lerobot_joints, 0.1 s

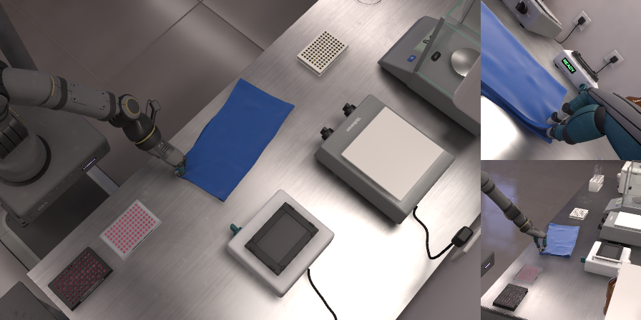R joints -4 9 47 133 90 -36 -61, 384 244 927, 17 1 -98, 98 9 17, 0, tips 14 32 106, 23 41 105, 3 38 106. Torso joints 533. Camera 862 -77 2295, -26 30 -92, 74 67 1
{"j1.pos": -3.8, "j2.pos": 9.4, "j3.pos": 46.6, "j4.pos": 133.4, "j5.pos": 90.2, "j6.pos": -36.4, "j7.pos": -61.3, "grip.pos": 0, "thumb_x.pos": 14.3, "thumb_y.pos": 31.7, "thumb_z.pos": 105.6, "index_x.pos": 22.9, "index_y.pos": 41.2, "index_z.pos": 105.3, "middle_x.pos": 3.3, "middle_y.pos": 38.0, "middle_z.pos": 105.5, "t1.pos": 532.6}

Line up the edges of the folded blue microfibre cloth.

{"j1.pos": -3.5, "j2.pos": 9.0, "j3.pos": 46.8, "j4.pos": 132.8, "j5.pos": 92.4, "j6.pos": -36.2, "j7.pos": -63.2, "grip.pos": 0, "thumb_x.pos": 14.4, "thumb_y.pos": 51.0, "thumb_z.pos": 98.4, "index_x.pos": 16.9, "index_y.pos": 30.5, "index_z.pos": 100.6, "middle_x.pos": 4.0, "middle_y.pos": 32.9, "middle_z.pos": 102.7, "t1.pos": 532.6}
